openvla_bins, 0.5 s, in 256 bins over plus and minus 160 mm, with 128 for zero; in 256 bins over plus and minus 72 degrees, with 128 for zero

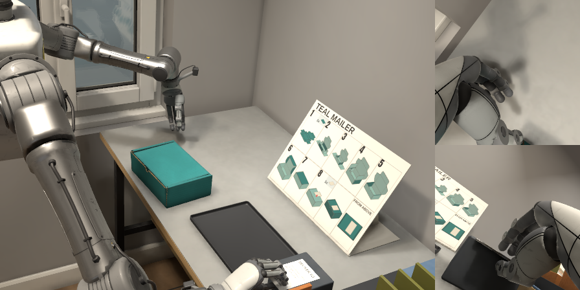R 134 323 1393, 73 29 62, 51 -83 -22, 15, tips 16 36 133, 25 66 135, 6 68 135, -11 67 131. L -127 -67 2000, 12 99 -7, 6 -8 -99, 54, tips 13 -16 134, 25 -86 135, 7 -85 135, -12 -86 131. Base. Camera 1775, 8 -87 -50

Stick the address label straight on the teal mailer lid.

128 128 128 128 128 128 24 128 124 131 128 129 130 128 126 129 128 128 128 128 128 128 128 128 128 132 128 128 128 128 128 128 128 128 128 128 128 128 128 128 128
